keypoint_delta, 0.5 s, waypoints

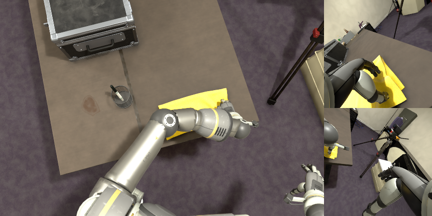R 454 928 -52, 0 100 0, 50 0 87, 81, tips 13 -10 103, 18 89 104, 3 89 105, -11 90 102, -24 88 86. L 269 1147 225, 0 100 1, 22 1 -98, 47, tips 12 -8 104, 19 -69 105, 6 -67 105, -9 -34 55, -18 -33 50. Camera 1181, -1 98 21, 100 1 0

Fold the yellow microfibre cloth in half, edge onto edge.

R500500500 L489457497498500512503500490t501493500i501505500m500503500r500500501l500500501
